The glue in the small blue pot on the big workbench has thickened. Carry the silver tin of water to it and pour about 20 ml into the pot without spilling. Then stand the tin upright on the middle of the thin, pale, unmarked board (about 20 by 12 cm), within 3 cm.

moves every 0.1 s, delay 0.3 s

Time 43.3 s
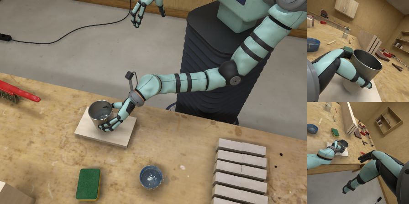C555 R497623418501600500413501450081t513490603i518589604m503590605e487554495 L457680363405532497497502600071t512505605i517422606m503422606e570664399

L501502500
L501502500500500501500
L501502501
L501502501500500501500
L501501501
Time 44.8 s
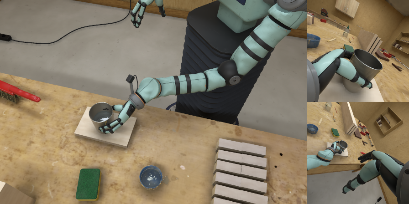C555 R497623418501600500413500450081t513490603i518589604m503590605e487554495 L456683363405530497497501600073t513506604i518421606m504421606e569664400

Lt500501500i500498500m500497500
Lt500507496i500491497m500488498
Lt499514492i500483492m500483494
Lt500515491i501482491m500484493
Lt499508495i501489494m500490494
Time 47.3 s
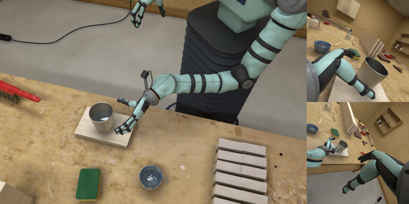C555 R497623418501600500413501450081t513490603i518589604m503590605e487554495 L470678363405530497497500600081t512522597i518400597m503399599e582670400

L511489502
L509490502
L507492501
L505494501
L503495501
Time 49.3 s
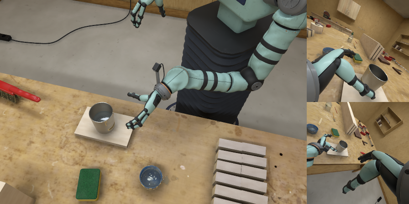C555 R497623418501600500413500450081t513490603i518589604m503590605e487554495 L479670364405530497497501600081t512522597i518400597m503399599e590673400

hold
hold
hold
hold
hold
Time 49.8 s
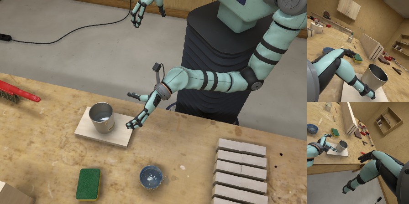C555 R497623418501600500413500450081t513490603i518589604m503590605e487554495 L479670364405530497497501600081t512522597i518400597m503399599e590673400

done
